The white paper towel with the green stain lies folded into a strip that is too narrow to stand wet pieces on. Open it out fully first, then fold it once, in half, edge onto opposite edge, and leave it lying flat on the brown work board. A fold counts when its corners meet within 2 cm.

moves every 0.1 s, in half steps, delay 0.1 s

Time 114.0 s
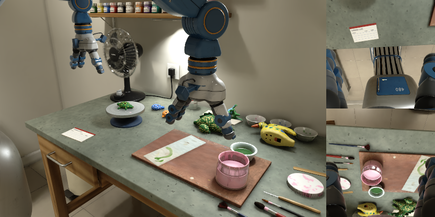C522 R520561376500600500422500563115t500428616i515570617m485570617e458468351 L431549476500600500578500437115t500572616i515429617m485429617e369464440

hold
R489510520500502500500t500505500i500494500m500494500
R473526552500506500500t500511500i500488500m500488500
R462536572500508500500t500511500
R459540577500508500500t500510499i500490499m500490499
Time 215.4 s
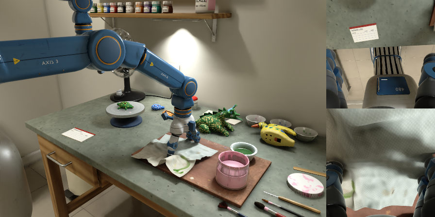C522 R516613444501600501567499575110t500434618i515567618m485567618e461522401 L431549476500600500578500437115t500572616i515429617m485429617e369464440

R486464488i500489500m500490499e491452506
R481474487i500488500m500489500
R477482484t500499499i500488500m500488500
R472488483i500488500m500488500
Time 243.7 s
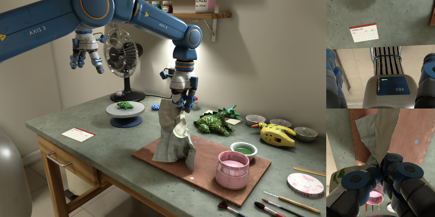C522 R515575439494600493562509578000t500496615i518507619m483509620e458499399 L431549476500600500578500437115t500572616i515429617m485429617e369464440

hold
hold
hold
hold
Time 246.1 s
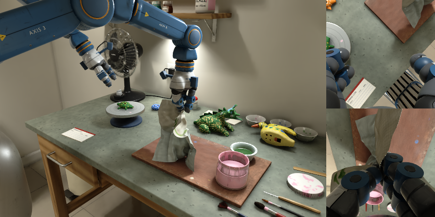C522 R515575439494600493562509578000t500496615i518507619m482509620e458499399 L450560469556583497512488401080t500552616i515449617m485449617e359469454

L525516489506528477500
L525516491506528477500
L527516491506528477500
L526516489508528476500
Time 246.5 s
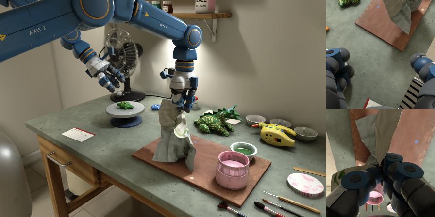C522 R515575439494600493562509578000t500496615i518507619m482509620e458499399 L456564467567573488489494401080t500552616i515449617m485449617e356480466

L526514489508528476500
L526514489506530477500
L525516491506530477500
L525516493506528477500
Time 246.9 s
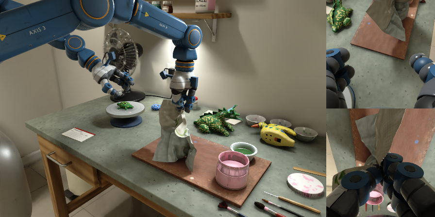C522 R515575439494600493562509578000t500496615i518507619m482509620e458499399 L462568465575561475466503406080t500552616i515449617m485449617e353497476

L527516491506528477500
L528516489508528476500
L527516491508528474500
L525514491506528477500
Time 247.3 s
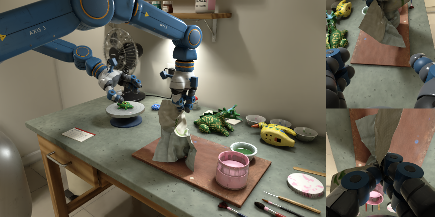C522 R515575439494600493562509578000t500496615i518507619m482509620e458499399 L468571463578549462449516416080t500552616i515449617m485449617e352518482

L523514492506526479500
L515508491503516485500
L505504495
hold
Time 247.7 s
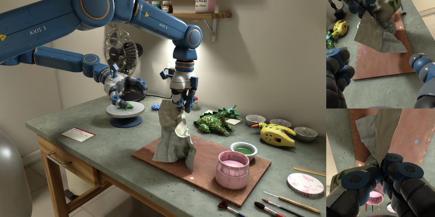C522 R515575439494600493562509578000t500496615i518507619m482509620e458499399 L472574462577541451439526425080t500552616i515449617m485449617e355535481

hold
hold
hold
hold
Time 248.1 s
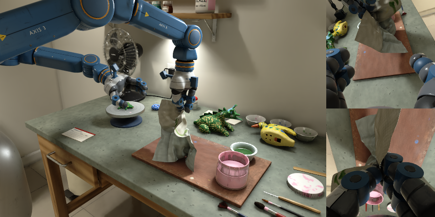C522 R515575439494600493562509578000t500496615i518507619m482509620e458499399 L472574462577540451439526425080t500552616i515449617m485449617e355536481

L500498498
hold
hold
L500498500
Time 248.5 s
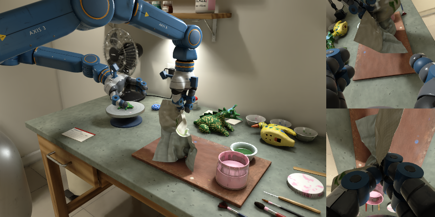C522 R515575439494600493562509578000t500496615i518507619m482509620e458499399 L472574462577541451439526425080t500552616i515449617m485449617e355536481

hold
hold
hold
hold
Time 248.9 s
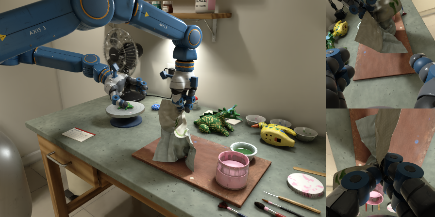C522 R515575439494600493562509578000t500496615i518507619m482509620e458499399 L472574462577541451439526425080t500552616i515449617m485449617e355536481

hold
hold
hold
hold
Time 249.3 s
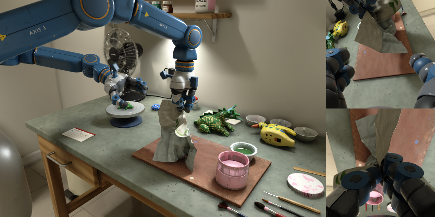C522 R515575439494600493562509578000t500496615i518507619m482509620e458499399 L472574462577541451439526425080t500552616i515449617m485449617e355536481

hold
hold
hold
hold
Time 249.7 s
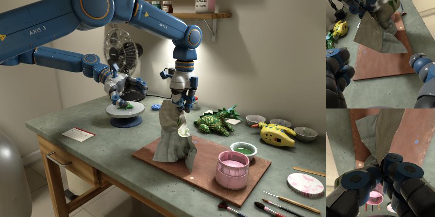C522 R515575439494600493562509578000t500496615i518507619m482509620e458499399 L472574462577541451439526425080t500552616i515449617m485449617e355536481

hold
hold
hold
hold
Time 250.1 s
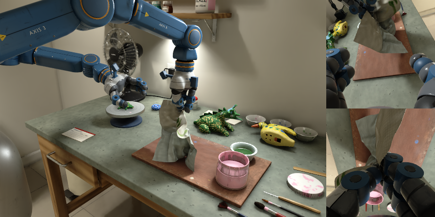C522 R515575439494600493562509578000t500496615i518507619m482509620e458499399 L472574462577541451439526425080t500552616i515449617m485449617e355536481

hold
hold
hold
hold
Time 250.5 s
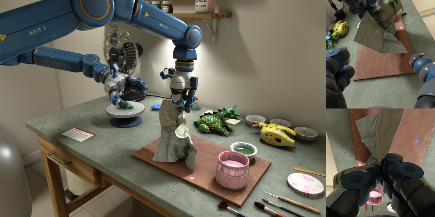C522 R515575439494600493562509578000t500496615i518507619m482509620e458499399 L472574462577541451439526425080t500552616i515449617m485449617e355536481

hold
hold
hold
hold
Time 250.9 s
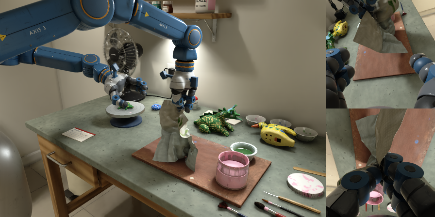C522 R515575439494600493562509578000t500496615i518507619m482509620e458499399 L472574462577541451439526425080t500552616i515449617m485449617e355536481

hold
hold
hold
hold
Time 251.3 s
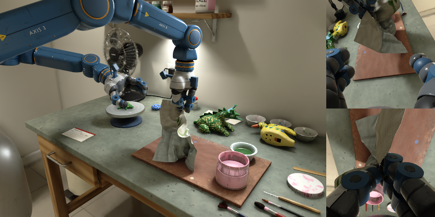C522 R515575439494600493562509578000t500496615i518507619m482509620e458499399 L472574462577541451439526425080t500552616i515449617m485449617e355536481

hold
hold
hold
hold
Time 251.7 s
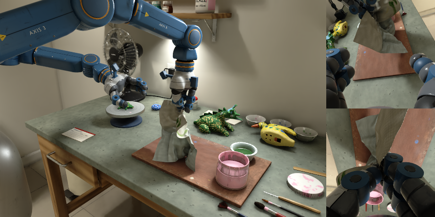C522 R515575439494600493562509578000t500496615i518507619m482509620e458499399 L472574462577541451439526425080t500552616i515449617m485449617e355536481

hold
hold
hold
hold
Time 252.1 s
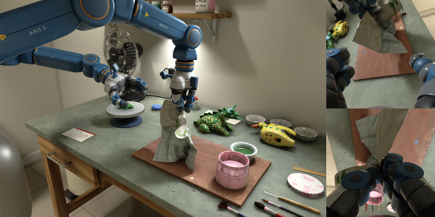C522 R515575439494600493562509578000t500496615i518507619m482509620e458499399 L472574462577541451439526425080t500552616i515449617m485449617e355536481

hold
hold
hold
hold
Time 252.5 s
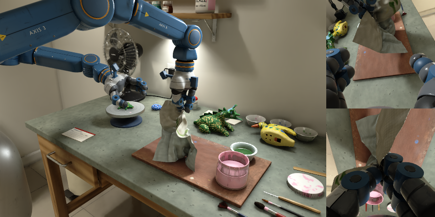C522 R515575439494600493562509578000t500496615i518507619m482509620e458499399 L472574462577541451439526425080t500552616i515449617m485449617e355536481

hold
hold
hold
hold
